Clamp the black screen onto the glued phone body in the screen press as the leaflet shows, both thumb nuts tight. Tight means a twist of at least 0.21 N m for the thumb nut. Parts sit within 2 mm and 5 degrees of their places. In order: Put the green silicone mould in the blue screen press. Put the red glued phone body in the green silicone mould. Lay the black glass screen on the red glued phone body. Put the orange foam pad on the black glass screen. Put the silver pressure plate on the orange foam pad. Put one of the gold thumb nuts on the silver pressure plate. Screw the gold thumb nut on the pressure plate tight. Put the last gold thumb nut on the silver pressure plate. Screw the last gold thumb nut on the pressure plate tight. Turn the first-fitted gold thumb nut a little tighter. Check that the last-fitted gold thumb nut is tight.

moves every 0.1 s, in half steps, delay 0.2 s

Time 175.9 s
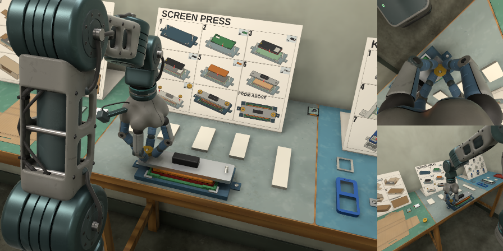C537 R477649421500600500541500591023t500480657i521500656m500521656r479500657e460548361

R502498498500608500500
R500498498500608500500
R500498498500608500500
R502498498500608500500
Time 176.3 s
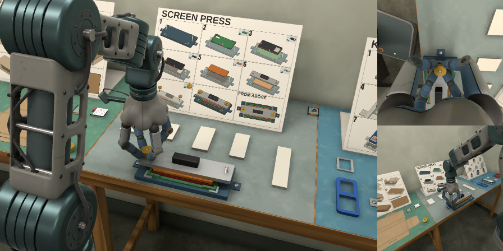C537 R477649421500600500594500533023t500480657i521500656m500521656r479500657e457548361

R500498498500608500500
R500498498500608498500
R500498498500608500500
R500498498500608500500
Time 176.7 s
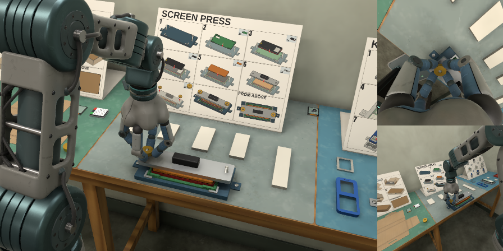C537 R477649421500600500589500455023t500479657i521500656m500521656r479500657e455548362

R500498498500608500500
R500498498500600500500
R500498498500564500500
hold
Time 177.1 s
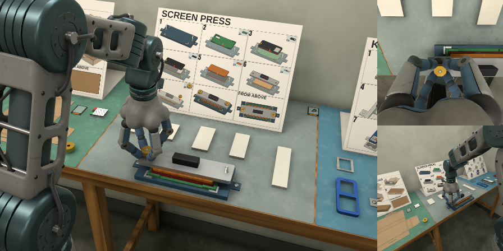C537 R478649421500600501531501405023t500480657i521500656m500521656r479500657e452549362

hold
hold
hold
hold
hold
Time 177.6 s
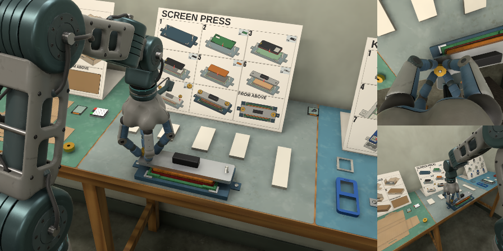C537 R478649421500600501521501402023t500480657i521500656m500521656r479500657e452549362

hold
hold
Rt500505498i491499496m500492497r509499496
Rt500502499i496500498m500497498r504500498
